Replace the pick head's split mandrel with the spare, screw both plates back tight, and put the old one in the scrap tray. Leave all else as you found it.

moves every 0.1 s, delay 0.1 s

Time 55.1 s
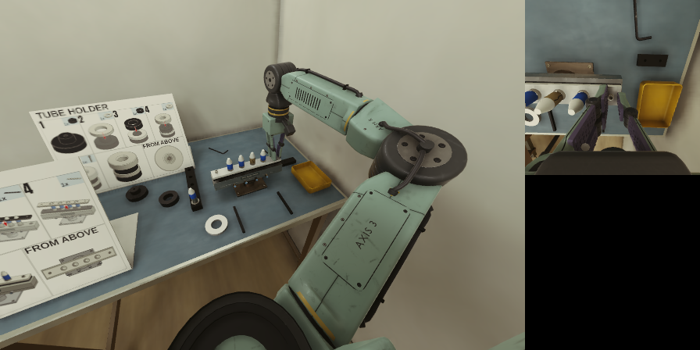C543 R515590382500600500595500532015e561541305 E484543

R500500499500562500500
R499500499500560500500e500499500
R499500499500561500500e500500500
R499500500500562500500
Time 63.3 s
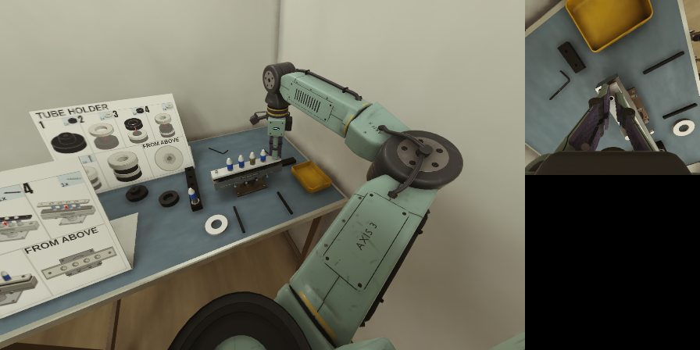C543 R515589382500600500494500400006e561542305 E484543

R501500500500440500500e503514504
R501500500500439500500
R501500501500438500500e501511504
R501500501500439500500
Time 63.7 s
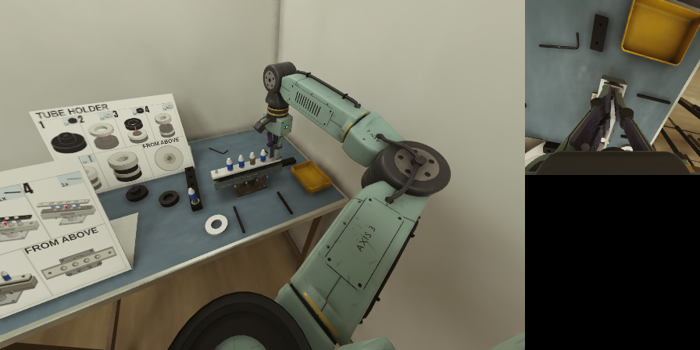C543 R515589382500600500571500429004e562548307 E484543

R501500501500440500500e499507505
R500500501500439500500e499497500
R500500501500439500500e498496501
R500500501500439500500
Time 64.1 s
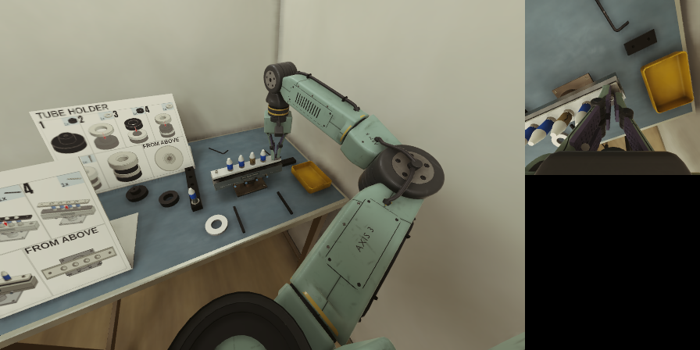C543 R515589382500600500600500509004e563550308 E484543

R500500501500439500500e499499501
R499500501500439500500e498494500
R499500501500440500500
R499500501501440500500e500507503
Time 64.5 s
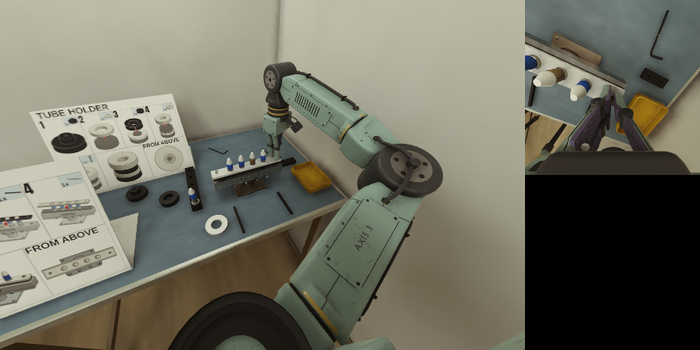C543 R515589382500600500557501582004e562550308 E484543

R499500501501439500500e499495499
R499500500501439500500e500495498
R499500500500440500500e500502501
R499500500500440500500e500500500
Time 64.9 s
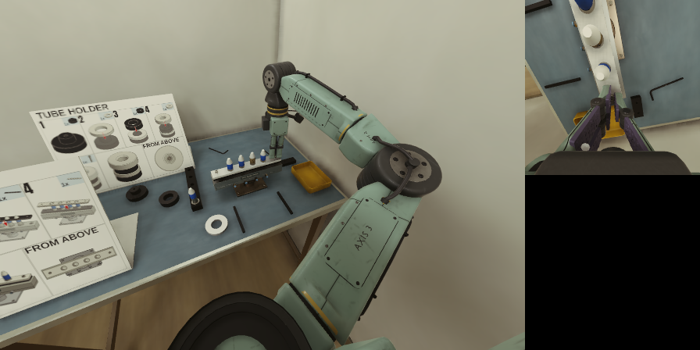C543 R515589382500600500472500596004e562550309 E484543

R499500500500439500500e500496498
R499500500500440500500e501500498
R500500499500439500500
R500500499500439500500e500499500
